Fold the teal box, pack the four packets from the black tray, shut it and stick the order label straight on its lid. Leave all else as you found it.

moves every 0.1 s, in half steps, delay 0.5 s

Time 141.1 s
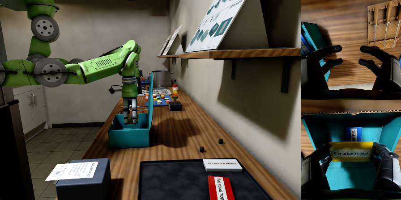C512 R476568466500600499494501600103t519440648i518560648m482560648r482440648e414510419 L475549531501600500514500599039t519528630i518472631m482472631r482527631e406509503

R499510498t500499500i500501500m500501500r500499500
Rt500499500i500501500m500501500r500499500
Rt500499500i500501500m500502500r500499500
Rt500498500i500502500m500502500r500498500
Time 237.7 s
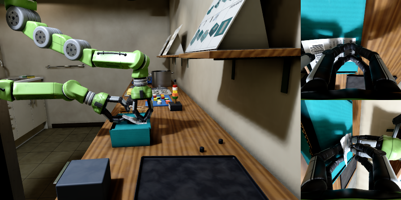C512 R470556463590544505544410503029t518473646i518518646m482518646r482476646e343516433 L489565464505600499600496505000t518505647i518494646m482493646r482504646e415488488

R497498500t500498500r500498500
hold
Rr500499500 L493502501i500511495
L492508499
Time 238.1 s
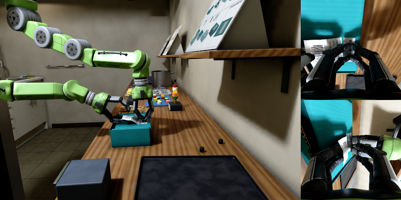C512 R470557463590544505544410503031t518472646i518520646m482520646r482475646e342517433 L490565464504600500600496505000t518505647i518494647m482493646r482504646e415487488

L487514500498500501500
L486522501
L483526504498498504500
hold
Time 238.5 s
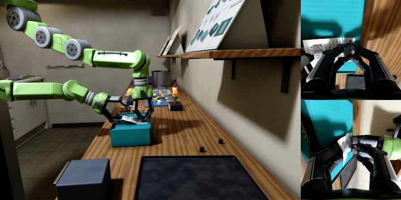C512 R470557463590544505544410503034t518471646i518521646m482521646r482474646e342517433 L490565464504600499600496505000t518505647i518494647m482493646r482504646e415488488

Rt500501500r500501499
hold
Rr500502500 L484526502
Rr500502500
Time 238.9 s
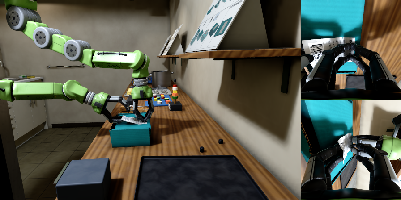C512 R470556463590544505544410503034t518470646i518521646m482521646r482472646e342516433 L489565464505600499600495505000t518506647i518495646m482493646r482504646e415488488

hold
Rt500499500i500501500m500501500r500500499
R494498499
R489496499t500498500i500501500m500501500r500499500
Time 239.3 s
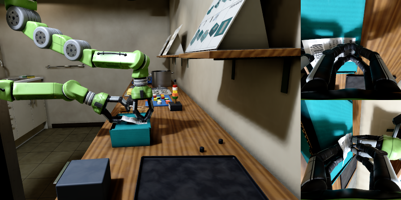C512 R470556463590544505544410503033t518471646i518521646m482521646r482473645e342517433 L489565464505600499600495506000t518506647i518495646m482493646r482504646e415488488

R486496498
R483496498i500501500m500501500r500500499
R482496499t501500499
R480498501i500501500m500502500r500500499
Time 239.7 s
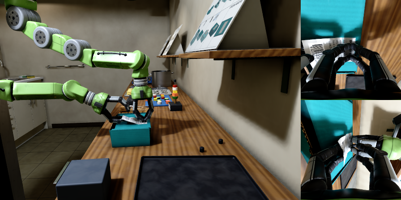C512 R470556463590544505544410503034t518471646i518521646m482521646r482474645e342517433 L489565464505600499600495506000t518506647i518495646m482493646r482504646e415488488

R488496502t500500501i500507500m500507500r500499501
R492498499i500508500m500508500r500497501
R492496499
R489498499i500504500
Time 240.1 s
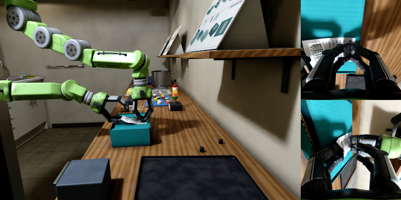C512 R468556463590544505544410503037t518469646i518522646m482522646r482472646e341517432 L489565464504600499600496506000t518505646i518494646m482493646r482504646e415488488

R489498499t500499500m500502500r500498500
R492496499i500502500
R490498500
R490498500m500501500
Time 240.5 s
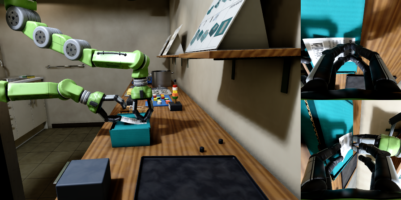C512 R464555463590544505544410503044t518469647i518529646m482530646r482470646e337518431 L489565464505600499600495506000t518505646i518494646m482493646r482504646e415488488

R492498499
hold
hold
R496500498 L487526503500500503500
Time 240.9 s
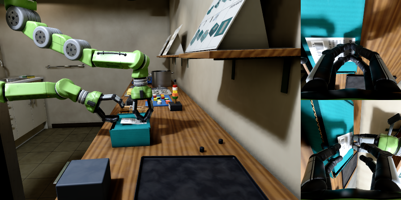C512 R462554463590544505544410503047t518468647i518532646m482531646r482469646e336518431 L489565464505600499600495506000t518505646i518494646m482493646r482504646e415488488

R468492489500500503500 L487520503500500500500
R439482475499502506500t500499500i500501500m500501500r500498500 L481514502499500496500
R434478456497500510500 L470514501
R444476437494498512500t500497500i500503500m500503500r500497500 L456514499m500510496
